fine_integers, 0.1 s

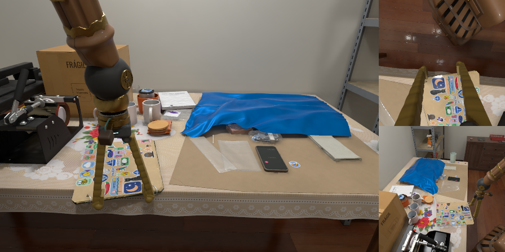R 479 196 23, 0 0 -100, -85 52 0, 105. Camera 244 -287 462, 64 65 -41, 72 -70 1
47902,19607,2340,-15392,27368,10,10475

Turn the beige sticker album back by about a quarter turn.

48238,20113,1808,-15393,27368,10,13375
